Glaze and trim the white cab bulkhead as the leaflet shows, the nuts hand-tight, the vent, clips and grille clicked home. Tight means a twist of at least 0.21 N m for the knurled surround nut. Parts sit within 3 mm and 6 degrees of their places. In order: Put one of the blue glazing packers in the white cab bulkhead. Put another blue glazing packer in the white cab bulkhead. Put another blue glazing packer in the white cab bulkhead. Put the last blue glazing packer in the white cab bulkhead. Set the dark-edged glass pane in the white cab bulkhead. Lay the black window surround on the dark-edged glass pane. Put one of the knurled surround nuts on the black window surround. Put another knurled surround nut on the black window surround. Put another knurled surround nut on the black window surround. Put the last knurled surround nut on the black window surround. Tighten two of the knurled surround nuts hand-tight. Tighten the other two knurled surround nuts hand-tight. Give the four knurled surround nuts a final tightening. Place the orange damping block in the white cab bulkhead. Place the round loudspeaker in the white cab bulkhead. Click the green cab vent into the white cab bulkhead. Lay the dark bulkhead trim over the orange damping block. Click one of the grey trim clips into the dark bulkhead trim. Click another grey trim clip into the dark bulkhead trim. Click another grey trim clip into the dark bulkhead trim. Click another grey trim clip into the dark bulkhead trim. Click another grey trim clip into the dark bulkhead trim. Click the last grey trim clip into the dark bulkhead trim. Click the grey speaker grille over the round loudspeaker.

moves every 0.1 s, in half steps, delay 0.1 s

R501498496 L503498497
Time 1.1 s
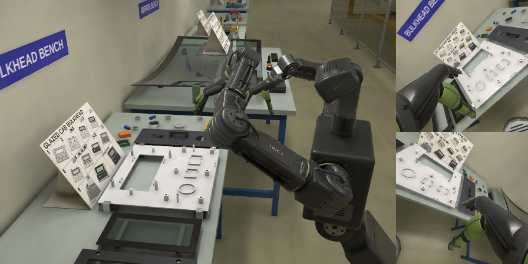C526 R556643599500600500406500535096t515488623i521606624m504606625r487607622l472604602e642620624 L510620539500600500594500465096t515512623i521394624m504394625r487393622l472396602e514598460

R501492496 L503492497
R501478498e500482500 L500478497e502480501
R501460498e500466500 L501462496e500464500
R500450497e500456500 L503450497e502454501
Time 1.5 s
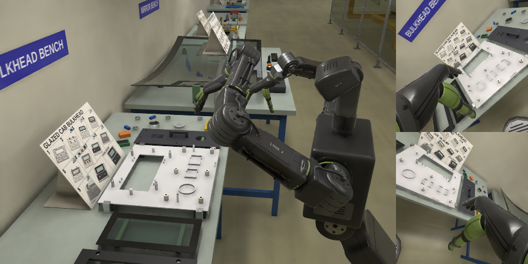C526 R556640599500600500406500535096t515488623i521606624m504606625r487607622l472604602e643618624 L510616539500600500594500465096t515512623i521394624m504394625r487393622l472396602e515596460

R501452496e500458500 L503452497e502456504
R503458497e502462501 L501458496e499460502
R503472497e500476503 L500474497e496468499
hold
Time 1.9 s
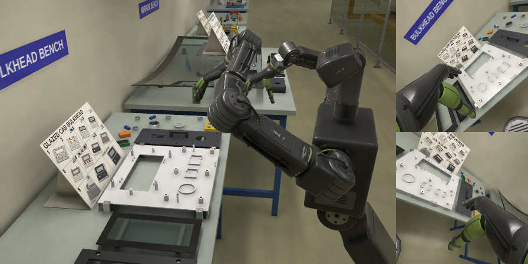C526 R556630599500600500406500535096t515488623i521606624m504606625r487607622l472604602e643608624 L510607539500600500594500465096t515512623i521394624m504394625r487393622l472396602e515586460

hold
L503498497
hold
hold
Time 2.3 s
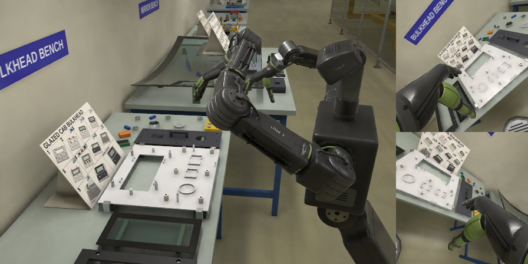C526 R556630599500600500406500535096t515488623i521606624m504606625r487607622l472604602e643607624 L510607539500600500594500465096t515512623i521394624m504394625r487393622l472396602e514584460

hold
R500498494497500500500
R496500486492500501500
R495502478485500503500
R493504468476502503500
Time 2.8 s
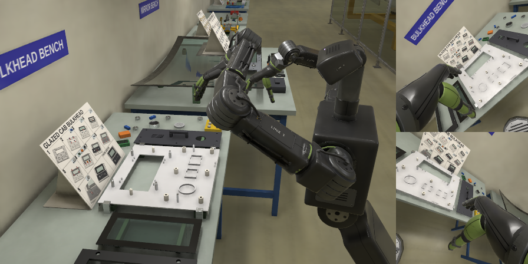C526 R555630598500600497406501535096t515488623i521606624m504606625r487607622l472604602e642607624 L510607539500600500594500465096t515512623i521394624m504394625r487393622l472396602e514584460

R493506459466502503500
R491502450458504503500
R489498443449506504500
R488492437442506503500
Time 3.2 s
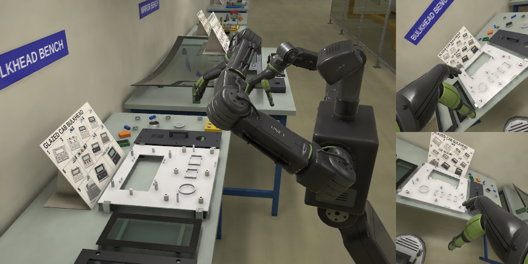C526 R553632589497596473407508536096t515488623i521606624m504606625r487607622l472604602e642610625 L510607539500600500594500465096t515512623i521394624m504394625r487393622l472396602e514584460

R489482433433510501500
R488470434426512497500
R487458436417514495500
R484446444410518491500
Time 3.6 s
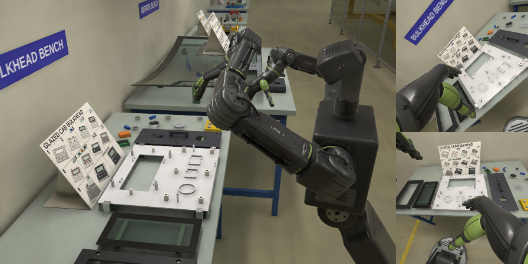C526 R550627574494572431410525534096t515488623i521606624m504606625r487607622l472604602e641615627 L510607539500600500594500465096t515512623i521394624m504394625r487393622l472396602e514584460

R481434457404520486500
R478422476395522481500
R474418499390524474500
R469416524384524469500
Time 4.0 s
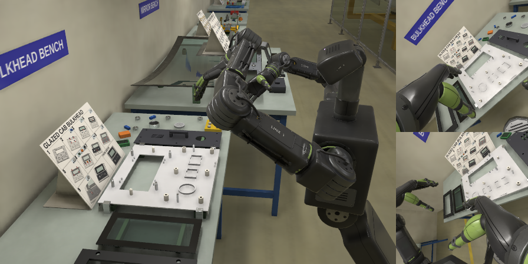C526 R545611564485510402418554518096t515488623i521606624m504606625r487607622l472604602e641622628 L510607539500600500594500465096t515512623i521394624m504394625r487393622l472396602e514584460

R463424552380524465500
R458438580375522461500
R454460606369520456500e507544495
R454488621369518453500e508544494
